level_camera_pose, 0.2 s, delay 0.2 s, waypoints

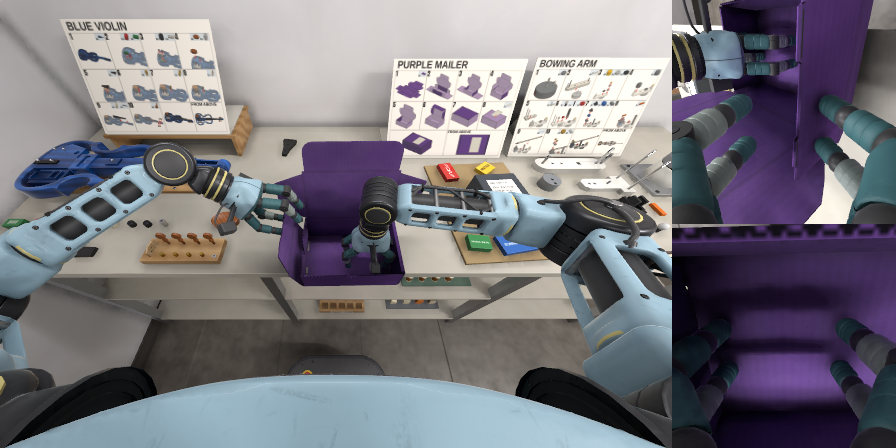R 77 524 262, 0 100 0, -100 0 0, 74, tips 18 -46 131, 19 45 131, -19 46 131, -19 -45 131. L -102 391 291, 74 67 1, -67 74 0, 47, tips 19 33 131, 19 -31 131, -19 -30 131, -19 33 131. Base. Head 0 55. Camera 541, 0 82 57, 100 0 0
R519631316500600500400500500074t500500500i500500500m500500500r500500500 L475598323574567501433574500047t500500500i500500500m500500500r500500500 B500500500 E500500

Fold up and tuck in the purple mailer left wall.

R519634316500600500400500499079i500506500r500500501 L487600323575566500434575500031t500493499i500510498m500510498r500489499 E502499
